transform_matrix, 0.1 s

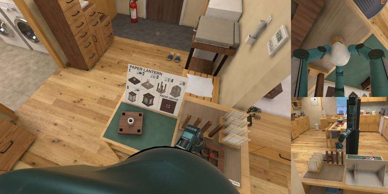R 395 -110 76, -4 17 -98, -22 96 17, 42, tips 0 -29 152, 26 15 152, -25 15 152. Base. Camera 96 28 946, 52 22 -83, 39 -92 0
matrix: -0.975 -0.219 -0.038 0.395 -0.222 0.960 0.170 -0.110 0.000 0.174 -0.985 0.076; gripper: 0.042; thumb: 0.000 -0.029 0.152; index: 0.026 0.015 0.152; middle: -0.025 0.015 0.152
base: 0.000 0.000 0.000

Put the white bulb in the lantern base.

matrix: -0.975 -0.219 -0.039 0.395 -0.222 0.960 0.170 -0.110 0.000 0.175 -0.985 0.096; gripper: 0.027; thumb: 0.000 -0.021 0.149; index: 0.015 0.009 0.148; middle: -0.013 0.008 0.147
